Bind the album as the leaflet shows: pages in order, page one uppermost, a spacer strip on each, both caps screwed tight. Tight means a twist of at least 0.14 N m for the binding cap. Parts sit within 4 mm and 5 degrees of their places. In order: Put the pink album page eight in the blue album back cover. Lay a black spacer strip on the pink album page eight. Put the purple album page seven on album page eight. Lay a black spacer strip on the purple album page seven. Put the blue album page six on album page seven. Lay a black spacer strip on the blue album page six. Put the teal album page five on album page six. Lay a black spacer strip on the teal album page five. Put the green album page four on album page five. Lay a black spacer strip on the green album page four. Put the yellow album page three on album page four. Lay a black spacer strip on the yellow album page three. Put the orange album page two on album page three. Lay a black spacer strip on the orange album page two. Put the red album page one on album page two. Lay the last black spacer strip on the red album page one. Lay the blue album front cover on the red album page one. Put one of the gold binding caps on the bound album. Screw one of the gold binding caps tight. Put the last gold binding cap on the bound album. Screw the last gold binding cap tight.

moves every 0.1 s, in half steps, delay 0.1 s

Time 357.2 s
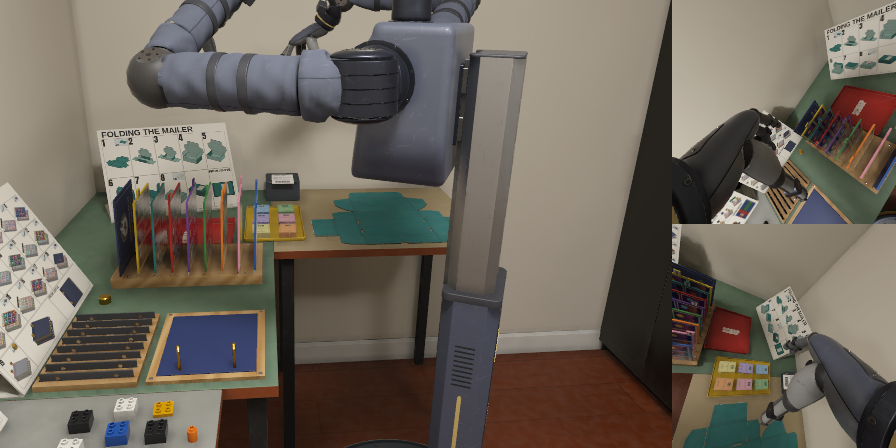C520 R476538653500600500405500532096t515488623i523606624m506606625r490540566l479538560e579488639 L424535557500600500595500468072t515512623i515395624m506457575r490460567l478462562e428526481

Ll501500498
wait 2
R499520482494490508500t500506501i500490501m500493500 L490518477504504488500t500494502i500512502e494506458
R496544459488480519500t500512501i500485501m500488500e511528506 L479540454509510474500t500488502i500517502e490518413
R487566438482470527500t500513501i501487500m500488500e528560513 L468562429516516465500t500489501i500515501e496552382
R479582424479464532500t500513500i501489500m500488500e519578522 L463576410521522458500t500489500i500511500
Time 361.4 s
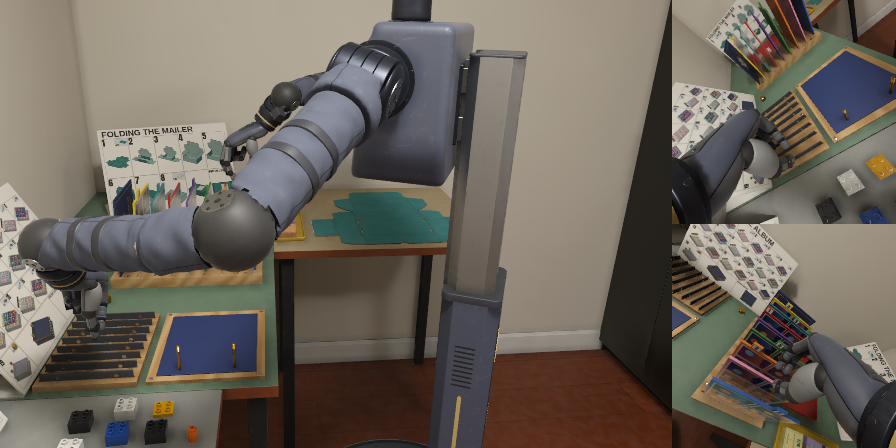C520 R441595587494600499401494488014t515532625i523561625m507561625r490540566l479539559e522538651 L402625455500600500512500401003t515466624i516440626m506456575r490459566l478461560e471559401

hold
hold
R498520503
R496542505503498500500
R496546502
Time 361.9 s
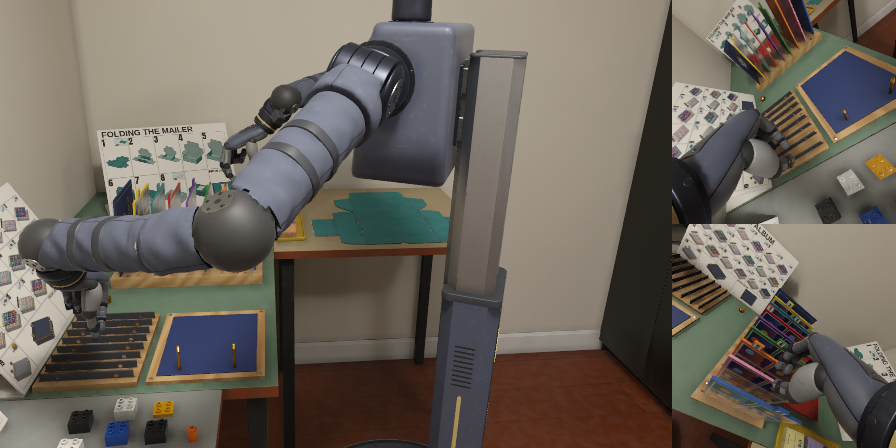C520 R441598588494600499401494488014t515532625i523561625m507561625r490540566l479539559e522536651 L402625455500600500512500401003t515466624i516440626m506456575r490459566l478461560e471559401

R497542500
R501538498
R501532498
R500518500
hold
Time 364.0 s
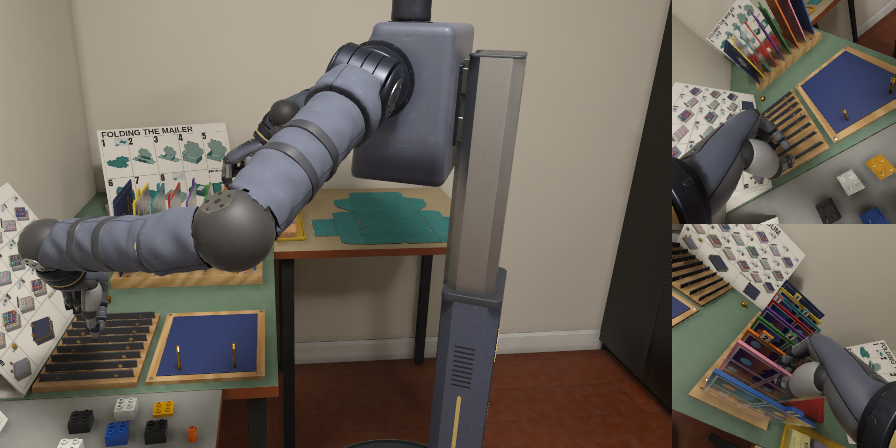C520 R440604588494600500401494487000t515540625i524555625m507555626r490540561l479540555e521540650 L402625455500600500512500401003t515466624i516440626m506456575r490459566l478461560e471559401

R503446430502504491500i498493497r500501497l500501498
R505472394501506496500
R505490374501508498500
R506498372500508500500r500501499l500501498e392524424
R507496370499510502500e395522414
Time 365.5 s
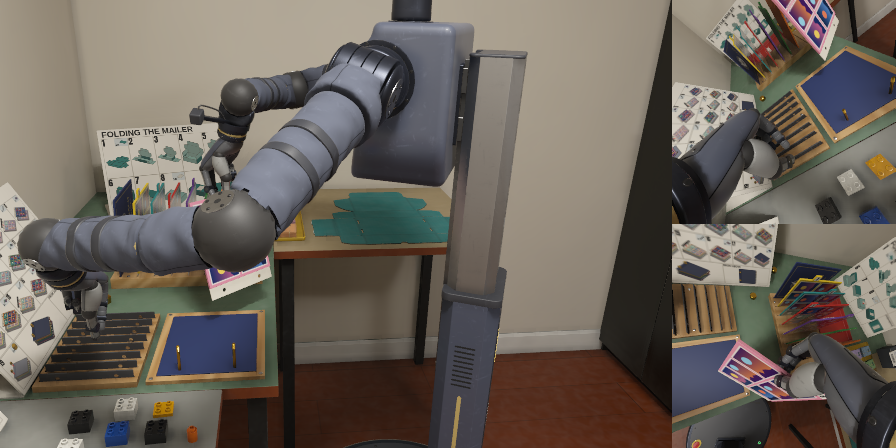C520 R441594533525593474428536559000t515540625i524555625m507555625r490542556l478542551e473545607 L402625455500600500512500401003t515466624i516440626m506456575r490459566l478461560e471559401

R489530484463538472500
R486534485459532474500
R484538481455530476500
R486540479454528478500
R487540480454528478500e543572502
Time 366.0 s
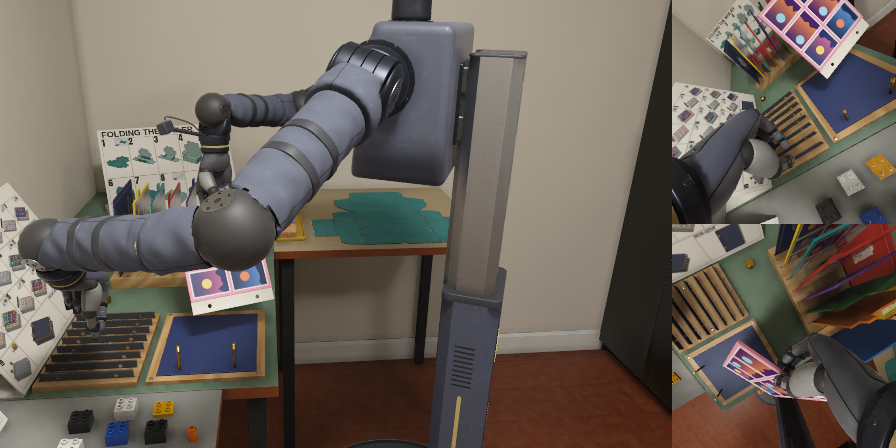C520 R438602526532569435464573559000t516539625i524555625m507554625r490542556l478542551e479558608 L402625455500600500512500401003t515466624i516440626m506456575r490459566l478461560e471559401

R488540479454528478500e544572495
R491544476456528479500e543564492
R499544472462526484500e542556491
R510542470468522489500
R514536471478518493500
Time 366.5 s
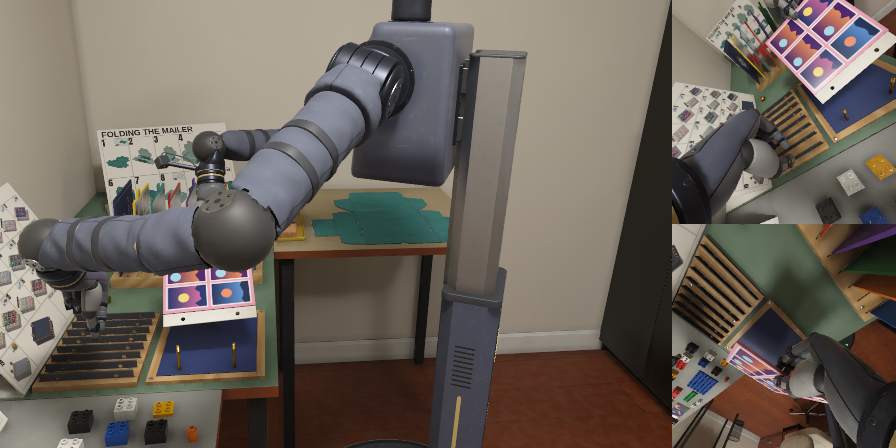C520 R435612518521530407493595529000t516539625i524555625m507554625r490542556l478542551e490576606 L402625455500600500512500401003t515466624i516440626m506456575r490459566l478461560e471559401

R515530476487512498500
R511522486493506500500
R504514495
R500510500
R502506501
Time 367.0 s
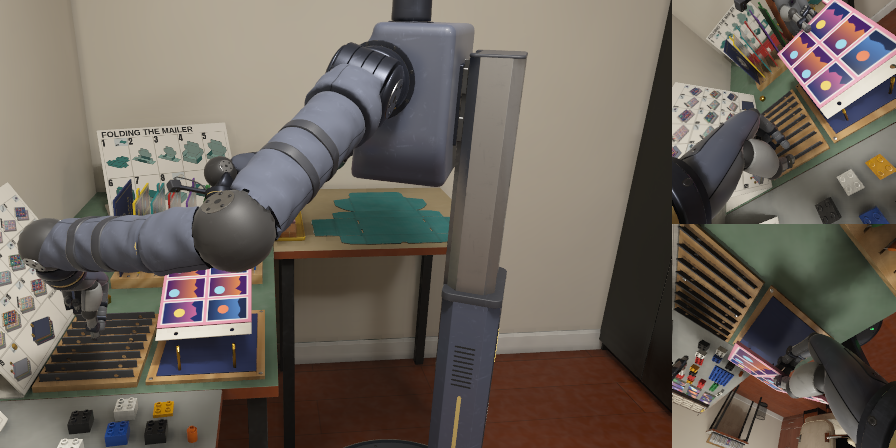C520 R437619513513517402498598517000t516539625i524555625m507554625r490542556l478542551e497583604 L402625455500600500512500401003t515466624i516440626m506456575r490459566l478461560e471559401

R503504500
hold
R500502500
R500500500
hold
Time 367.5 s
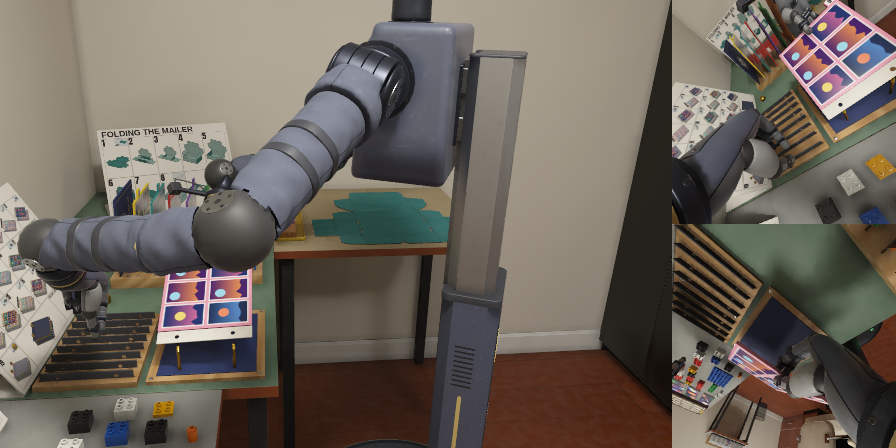C520 R437621513513518402498598518000t516539625i524555625m507554625r490542556l478542551e497584604 L402625455500600500512500401003t515466624i516440626m506456575r490459566l478461560e471559401

Rt500516494i499494498m499494498
R502500501 L499500504
R502506501498500503500 L495508524
R502514501495500504500 L486516549
R503516502495500504500 L474520578
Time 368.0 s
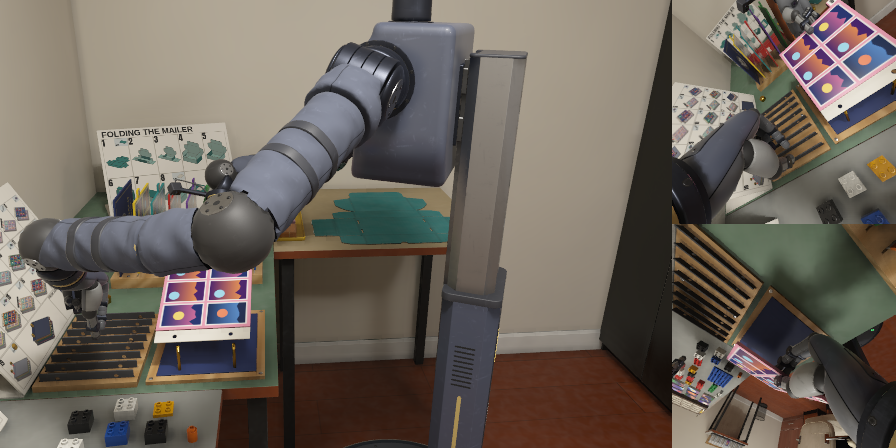C520 R438621513513517402497598517001t515539625i524555625m507554626r490542556l478542551e497584604 L401626457500600500512500401003t515466624i516440626m506456575r490459566l478461560e471560402

R504516501495500504500 L469524599
R504514501 L467528608
R502512501 L469528609
R500508500504500501500 L471528606
R500504500509500502500 L472528604
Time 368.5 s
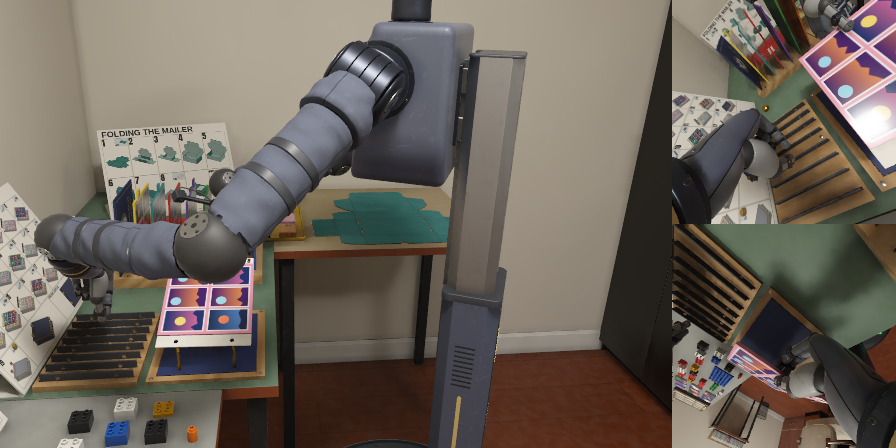C520 R438625513512514402495599514001t515539625i524555625m507554626r490542556l478542551e500586604 L393633483501600500512500401003t515466624i516440626m506456575r490459566l478461560e459573420

R500504500510500503500 L472526601
R500504500513500502500 L474524595
R500502500512500501500 L480520573
R500502500507500500500 L487516548
L493508522
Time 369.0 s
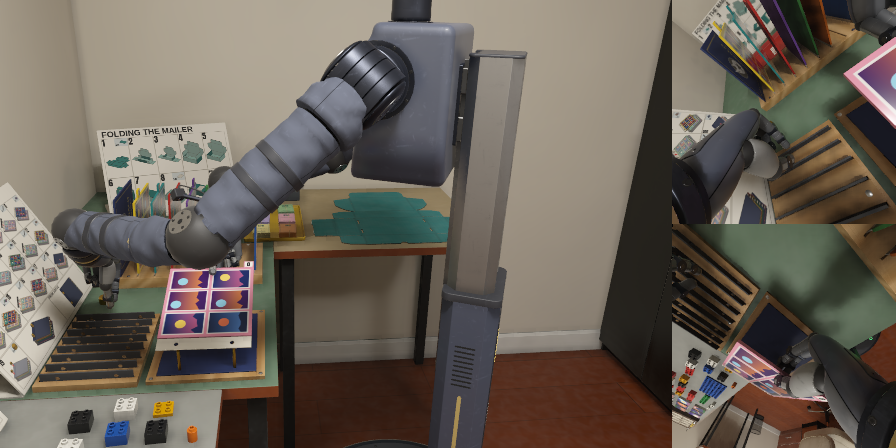C520 R438627513512524404493597524000t515539625i524555625m507554626r490542556l478542551e498585604 L386640509501600500512500401003t515466624i516440626m506456575r490459566l478461560e450578443

hold
hold
hold
R500494500497500500500
R500488500496500499500
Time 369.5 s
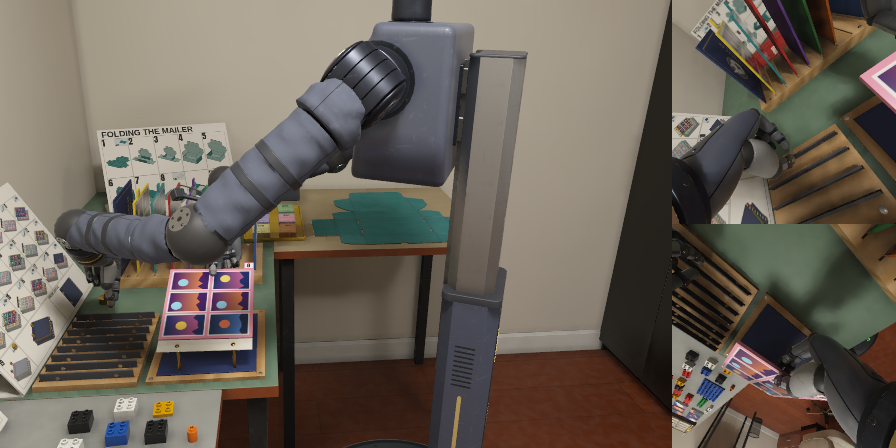C520 R438627513512526404493597525000t515539625i524555625m507555626r490542556l478542551e497584603 L385642512500600500512500401003t515466624i516440626m506456575r490459566l478461560e449578446

R500484500493500500500
R500482500493500500500
R500484503493500500500
R499484504491500498500
R500484503491500498500
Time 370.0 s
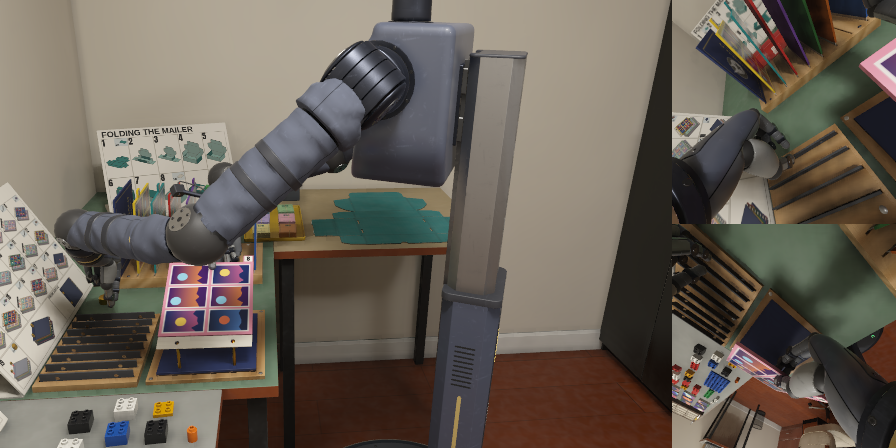C520 R438623513512520403493598520001t515539625i524555625m507555626r490542556l478542551e498585604 L385642512500600500512500401003t515466624i516440626m506456575r490459566l478461560e449578446

R502486501493500500500
R502490501496500499500
R500492500496500499500
hold
R501502498
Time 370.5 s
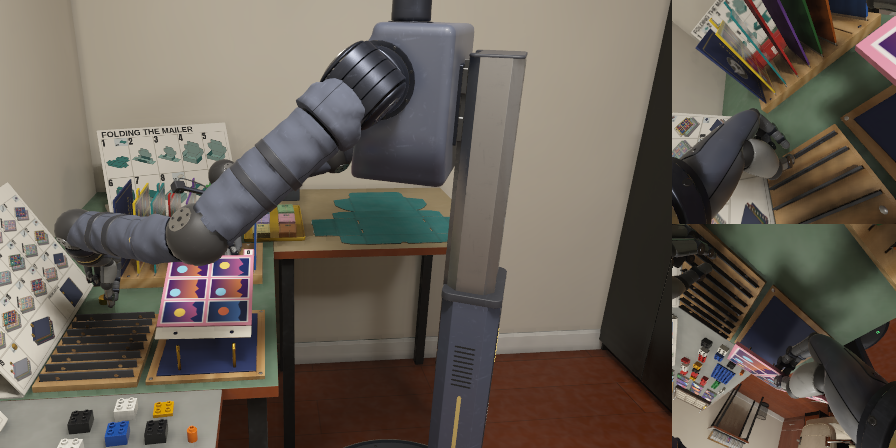C520 R438620513512515402494599514001t515539625i524555625m507554626r490542556l478542551e499585605 L385642512500600500512500401003t515466624i516440626m506456575r490459566l478461560e449578446

hold
hold
R500500500
R500502500
hold
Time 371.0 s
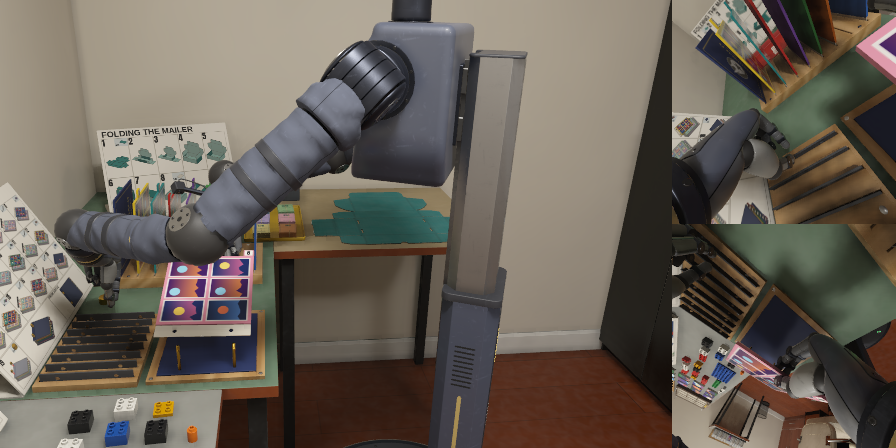C520 R438620513512514402494599514001t515539625i524555625m507554626r490542556l478542551e499585605 L385642512500600500512500401003t515466624i516440626m506456575r490459566l478461560e449578446

hold
hold
R500510500501500498500
R500520500502500497500
R500524500502498497500
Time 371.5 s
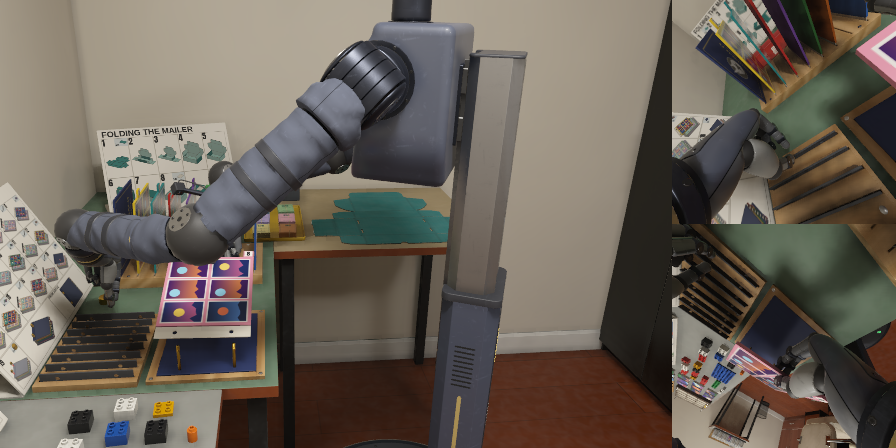C520 R438621513512515402495599514000t515539625i524555625m507554626r490542556l478542551e499585604 L385642512500600500512500401003t515466624i516440626m506456575r490459566l478461560e449578446

R500520500504498498500
R500512500506500499500
R500506500507500500500
R500504500512500501500e489488504
R500504500513500502500
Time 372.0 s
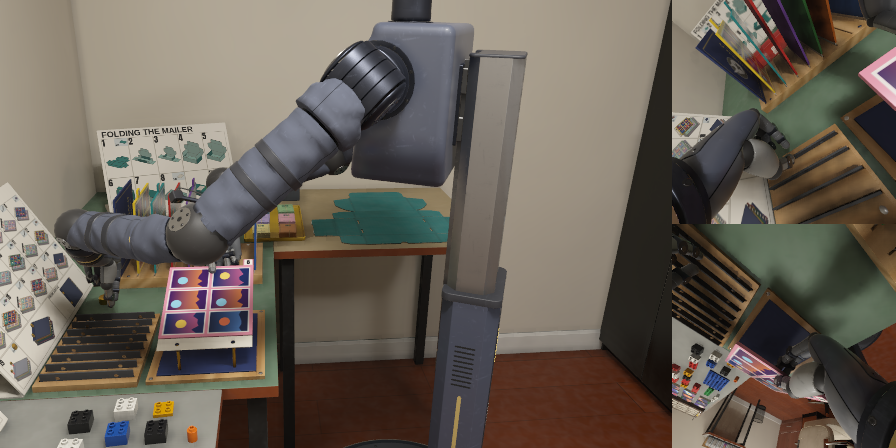C520 R438626513514519403496598519000t515539625i524555625m507555626r490542556l478542551e498585603 L385642512500600500512500401003t515466624i516440626m506456575r490459566l478461560e449578446

R500504500512500501500
R501502498509500502500
hold
Rt502516494i498493497m499492496
hold
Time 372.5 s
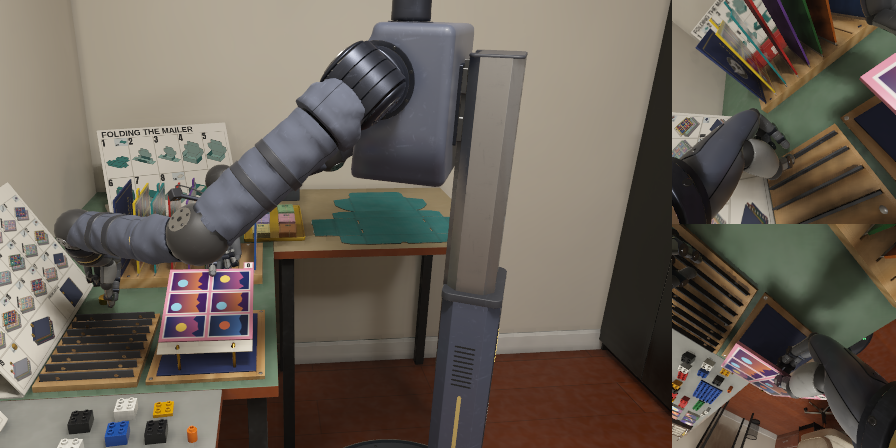C520 R438627513513528405495596528000t515539625i524555625m507555626r490542556l478542551e496583603 L385642512500600500512500401003t515466624i516440626m506456575r490459566l478461560e449578446

hold
R502510501506500499500 L500514503
R503522502510500500500 L502530501
R500528503513500500500 L500532500
R499530502514500501500 L500526500
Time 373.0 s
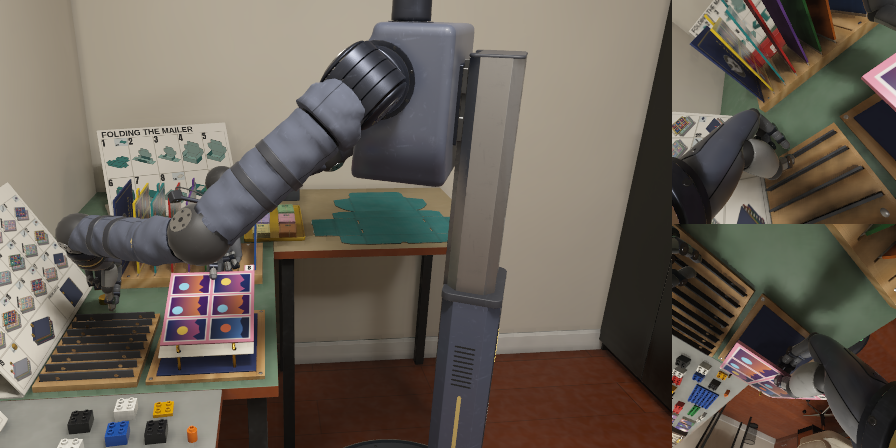C520 R438630513513532406495595531000t515539625i523555625m507554626r490542556l478542551e495583602 L385645512500600500512500401003t515466624i516440626m506456575r490459566l478461560e450579447

R497530500514500501500 L500522500
R499528502514502501500 L502520501
R500524503512502501500 L502512501
R500520503510500500500
hold
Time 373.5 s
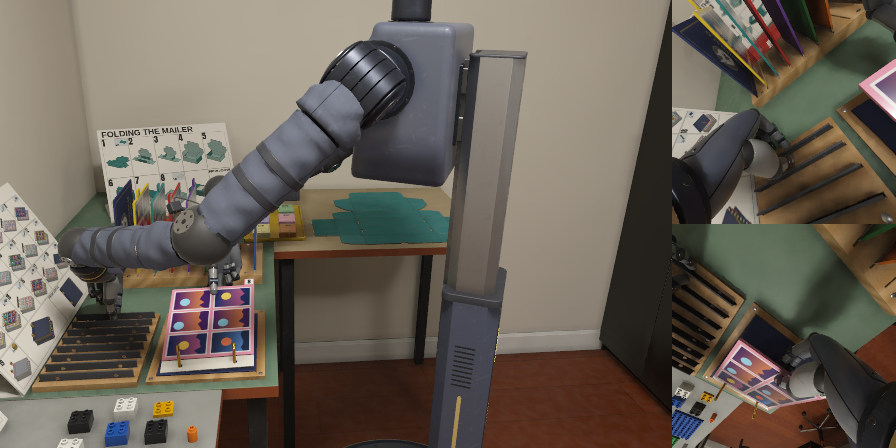C520 R438638514512543411495590543000t515540624i523555625m507555626r490542556l478542551e493583599 L385651512500600500512500401003t515466624i516440626m506456575r490459566l478461560e450580451

hold
R500500500
hold
R500502500502500501500t501511496i499494498m499493497 Lt500496500i500505500
R499516504506496502500t500504499i500498499m500498499
R498530506513492502500t500499500i500501500m500501500 Lt501496500i501506499
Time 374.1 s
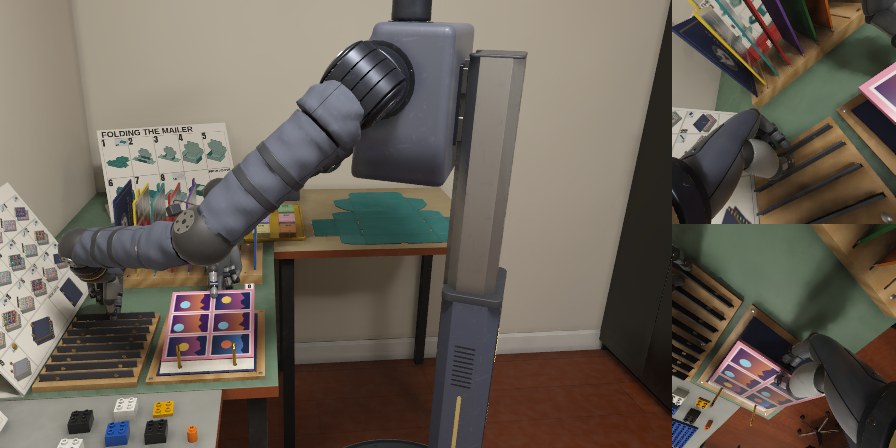C520 R438640514513546412494589545000t515540624i523555625m507555626r490542556l478542551e493583598 L385650512500600500512500401002t515465624i516441626m506456575r490459566l478461560e450580450

R498534509518492503500t500498500i500502500m500502500 Lt501496500i501506499
R499532512516492505500t500496500i499503500m500503500 Lt500496500
R497522520516494505500t500496500i500503500m500504500 Lt500499499i500502499
R496508529518498503500t500493500i500507500m500506499r500500503l501498504 Lt500495498i501506498m500500498r500500498l501500498
R495492536518500503500i500507500r500499504l500499503e488480519 Lt501493497i502508497m500500497r500500497
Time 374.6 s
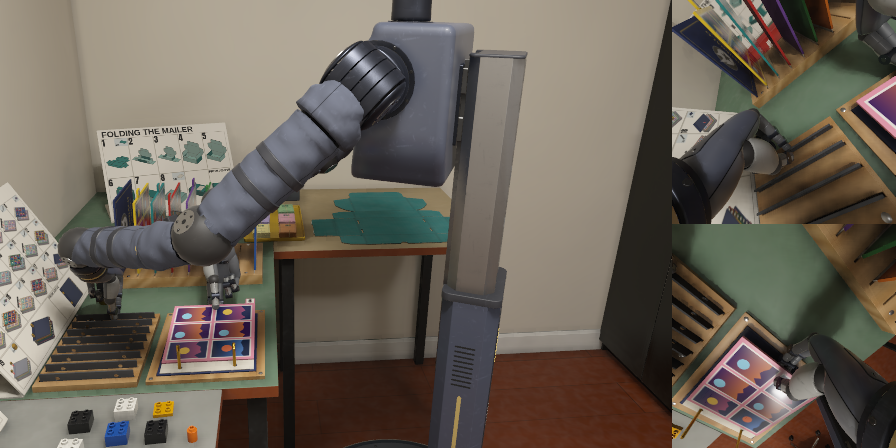C520 R438648517517558420488581557008t515536624i523560626m507559627r490542556l478542551e491582595 L385650512500600500512500401000t515462625i516446626m506456574r490459566l478461560e450580450

R496478539518502503500m499502499r500498507l501498506 L500496500i501508497m500500497l501500497
R496450539510506503500t500499500i500499500r500500504l500499503 L501472498500498500500t501493498i501508497m500500497r500500497
R497422538503508500500i500497500r500500504l500500503 L504450491501492496500m500500497r500500497l501500497e499486462
R497408538500508500500r500500502l500500502 L515446466504472478500m500500497r500500497e505484444
R495408536500506500500r500500502l501499502 L526452442507450458500m500500497r500500497l500500498
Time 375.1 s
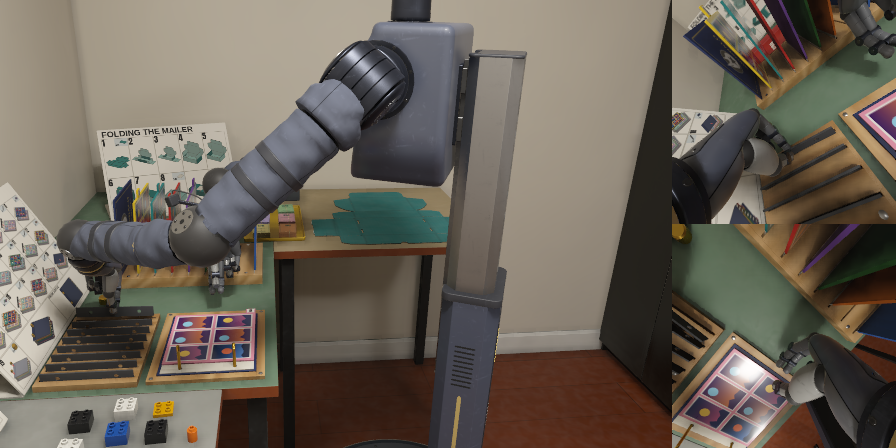C520 R436638528513567427489574566018t515531624i524564626m506563625r490541563l478540557e489576604 L385645511501600500515500401000t515461624i516447625m506456570r490460562l479461556e450579446

R494426528498506499500r500500502l501500501 L534460428508440449500t501493498m500500497r500499497l500500498
R495450516r500499501l500500501 L538466426510438447500
R498476509r500499501l500500501 L539468424510436447500m500500497r500499497l500499498
R500492503500500500500 L539468424507436448500
L540468427507438448500
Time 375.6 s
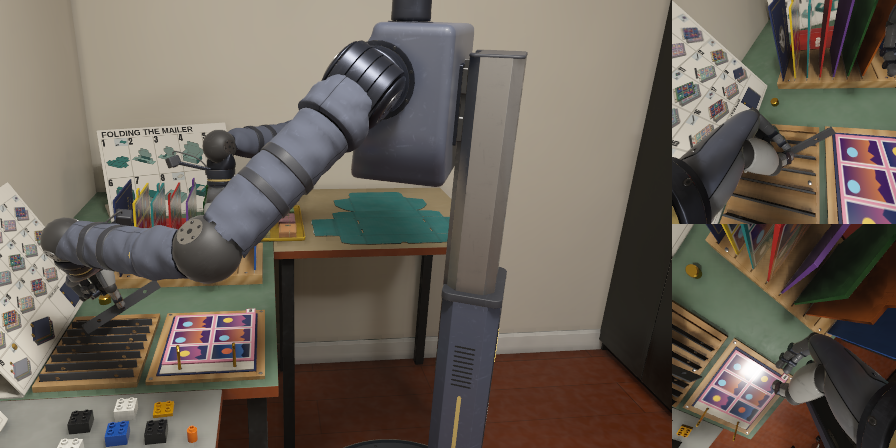C520 R435621535509567426492574566017t515531625i523563625m506563625r490540566l478539559e489570611 L396634493540590520562489423000t515461624i516447625m506456566r490459558l479460553e458576426

L542472431508438446500m500499498r500499499l500499499
L544480435508438446500e546466432
L546486442508438446500e546462435
L549492452508438446500e548462443
L554498461506440445500e547458448
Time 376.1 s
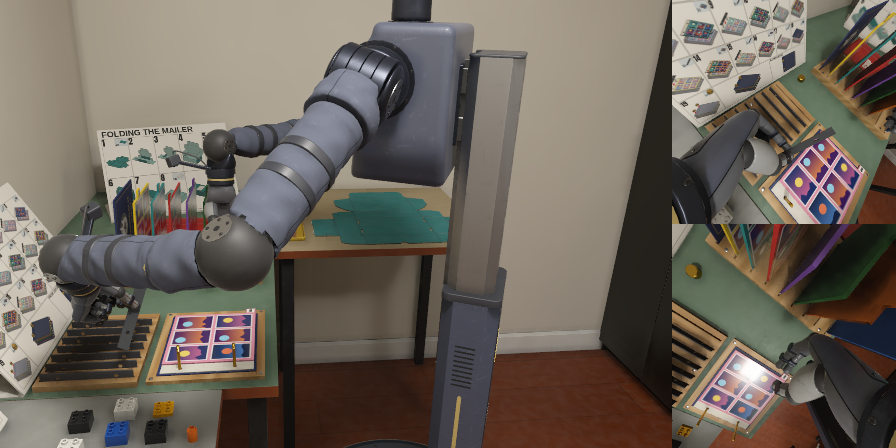C520 R435621535509567426492574566017t515531625i523563625m506563625r490540566l479539559e489570611 L408626476556561556583455466000t515461624i516447625m506455563r490458556l478459551e471568406

L559504472508442443500
L563512480508442443500
L562516484505440444500
L564520488506440442500
L564520491508442443500
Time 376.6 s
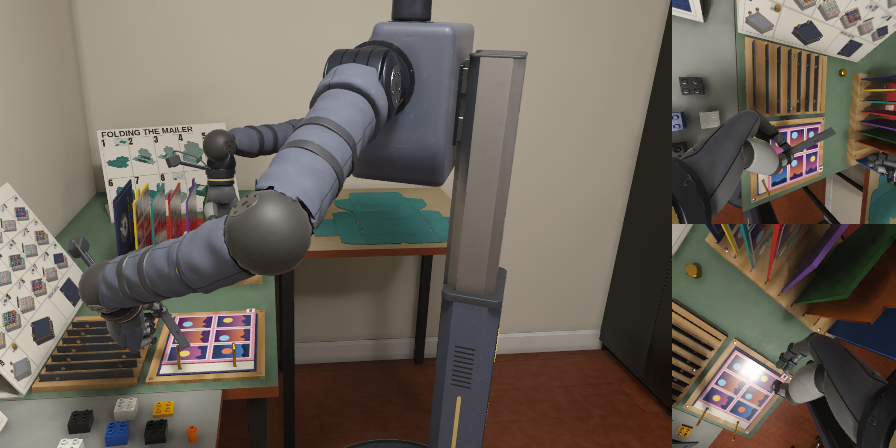C520 R435621535509567426492574566017t515531625i523563625m506563625r490540566l479539559e489570611 L424627470538530587556417504000t515461624i516447625m506455563r490458556l478459551e483556394

L566518492508442443500
L566516492505444444500
L560518493504448448500
L544526495503462462500
L527534498504478478500
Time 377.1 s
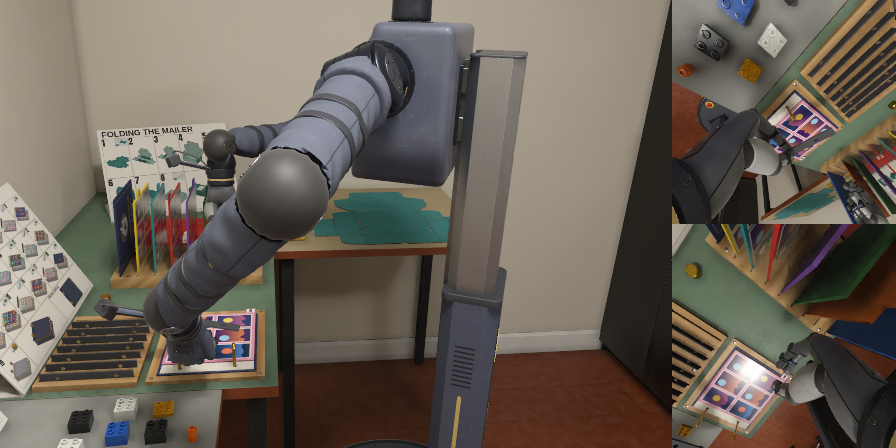C520 R435621535509567426492574566017t515531625i523563625m506563625r490540566l479539559e489570611 L440631468497515599500401515000t515461624i516447625m506455563r490458556l478459551e487543388

L511530498503490490500
L502522497
L498514499
L499510502
hold
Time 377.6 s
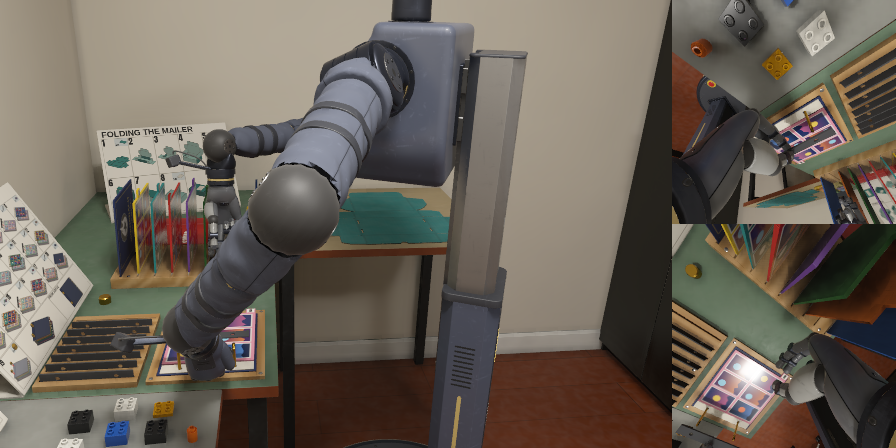C520 R435621535509567426492574566017t515531625i523563625m506563625r490540566l479539559e489570611 L443638467488514598488402512000t515461624i516447625m506455563r490458556l478459551e490548389

L500502500
L500502500
hold
hold
hold
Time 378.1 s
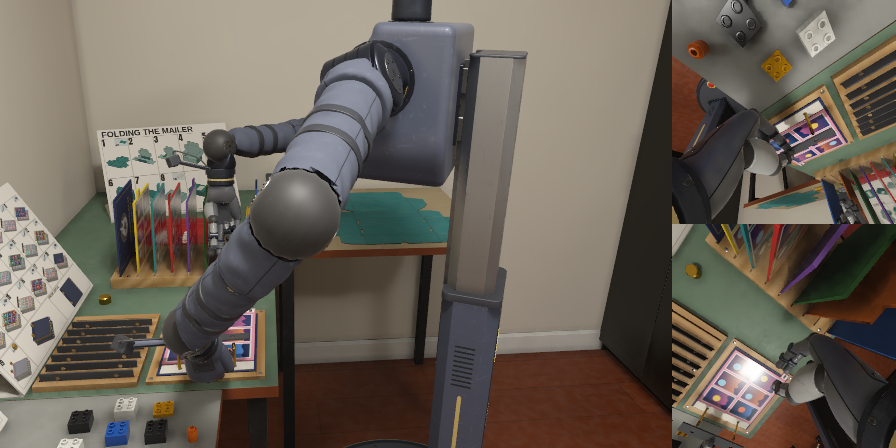C520 R435621535509567426492574566017t515531625i523563625m506563625r490540566l479539559e489570611 L443639467488514598488402512000t515461624i516447625m506455563r490458556l478459551e490550389

R496484505507494508500t500503499i500498499m500499499 L503508502500500503500
R493464510514484518500t501507498i500496499m500497499r500500498l500500498 L505514504502500504500
R489446514521476526500t500502500i500499500m500499500r499500500l501500500e481456516 L503514502
R486436519526472532500t500504499i500499500m500498500r500500499l500500499e477448518 L500510500
R483432522529468534500t500505498i500498499m500498499r500500497l501500497e480446517 L499506502
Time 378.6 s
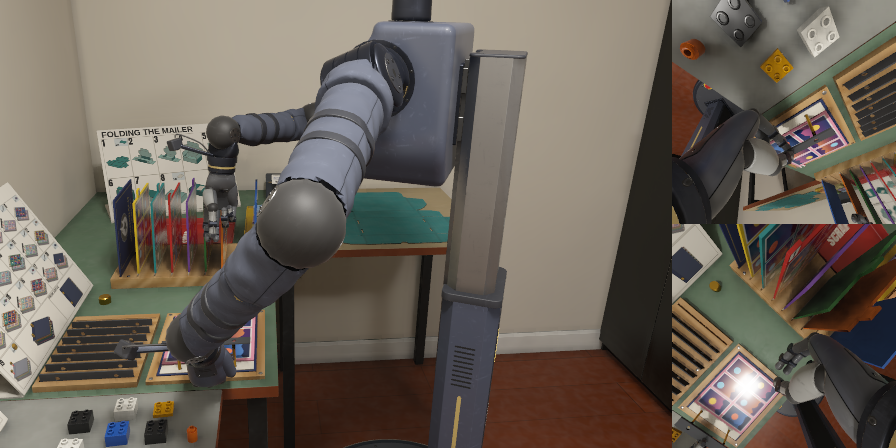C520 R433612537508576436472563572011t515535624i523561625m506561625r490540565l479539559e486565613 L443642468488513598489401511000t515461624i516447625m506455563r490458556l478459551e491552390

R483432522529468534500t500498501i500500501m500500501r500500501l500500501e482448517 L497504500
R483432522528468533500i500501501e487448518 L500502500
R485438524528466533500r500500502l500500502e493450520 L504502498
R480446533527462530500r500500501l500500501 L503502500
R477458540525460526500t500499500 L502504501
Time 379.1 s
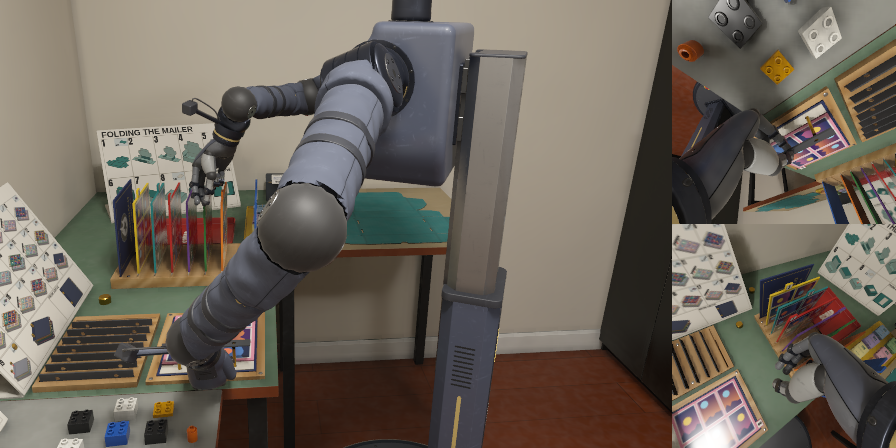C520 R428595545497592460433528569013t515533625i523561626m506561626r490540566l479539559e482550618 L444643468488513598489401511000t515461624i516447625m506455563r490458556l478459551e492554390

R474472551524458521500 L500506503
R473482560522456517500 L499508502
R471496566522454511500 L499506502
R470506567521454508500e534474541
R468510569521454506500e534474538 L500502500
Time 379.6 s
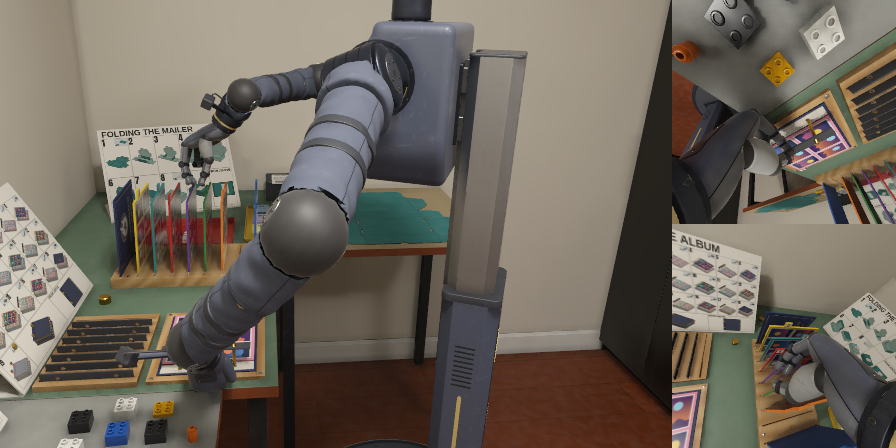C520 R420590561494598479407502538014t515532624i523561626m506561626r490540566l478539560e489541630 L443644468488513598489401511000t515461624i516447625m506455563r490458556l478459551e492555391

R470512570521454506500e533482532
R471514568521454506500e530484527 L500500500
R474512565519456504500e526480525
R479508552515466504500
R487506538510476503500
